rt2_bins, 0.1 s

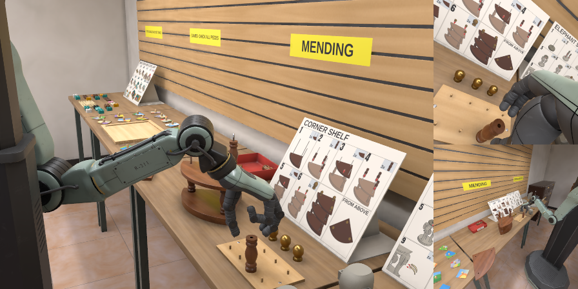R -20 -551 117, 0 0 -100, -2 -100 0, 49, tips 19 22 148, 31 90 150, 8 91 150, -13 49 80. Base. Camera -854 -305 576, 94 -19 -29, -20 -98 0

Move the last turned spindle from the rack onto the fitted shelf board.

0 128 128 122 128 128 128 147 128 128 128 128 128 128 128 128 128 128 128 128 128 128 128
